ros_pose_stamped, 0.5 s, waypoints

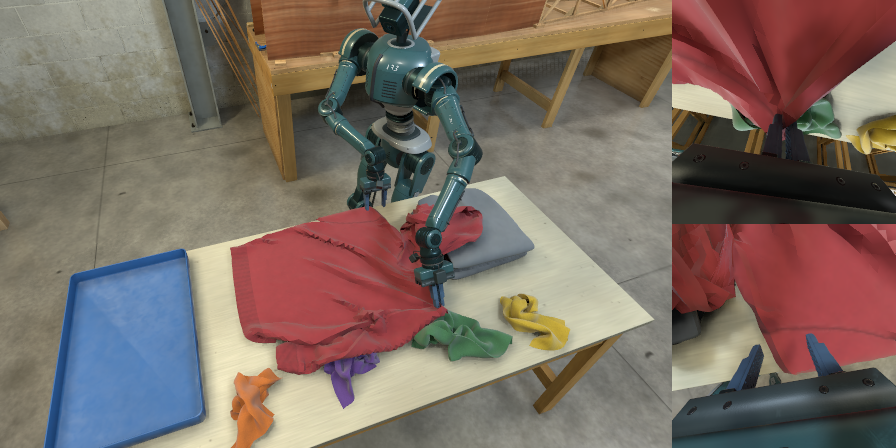R 322 245 878, 8 19 -98, 96 -29 2, 60. L 470 716 893, 16 55 -82, -96 29 1, 7. Base. Camera 1155 1104 1938, -43 -57 -70, -80 60 0
right_pose: {position: {x: 0.3222, y: 0.2446, z: 0.8781}, orientation: {x: -0.799, y: -0.593, z: -0.089, w: 0.054}}
right_gripper: {position: 0.0603}
left_pose: {position: {x: 0.4705, y: 0.7157, z: 0.8933}, orientation: {x: -0.568, y: 0.767, z: 0.180, w: 0.238}}
left_gripper: {position: 0.0067}
base: {forward: 0.0000, left: 0.0000, turn_left: 0.000}

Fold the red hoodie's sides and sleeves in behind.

right_pose: {position: {x: 0.3219, y: 0.2449, z: 0.8758}, orientation: {x: -0.799, y: -0.593, z: -0.088, w: 0.056}}
right_gripper: {position: 0.0203}
left_pose: {position: {x: 0.4701, y: 0.7165, z: 0.8940}, orientation: {x: -0.569, y: 0.766, z: 0.181, w: 0.239}}
left_gripper: {position: 0.0054}
